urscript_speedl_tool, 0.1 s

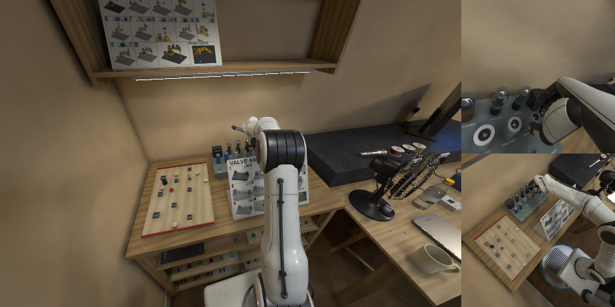R 150 599 837, -4 99 12, 51 -8 85, 23, tips 22 43 176, 34 89 178, 9 86 178, -14 61 79, -31 60 72. Base. Camera 1545, 0 61 79, 100 0 0

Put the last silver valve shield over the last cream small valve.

speedl(in_tool([0.000, 0.000, 0.008, 0.00, 0.00, 0.00]), a=5)
rq_move(240)
set_thumb([0.000, 0.000, 0.000])
set_index([0.000, 0.000, 0.000])
set_middle([0.000, 0.000, 0.000])
set_ring([0.000, 0.000, 0.000])
set_little([0.000, 0.000, 0.000])
set_base([0.000, 0.000, 0.00])
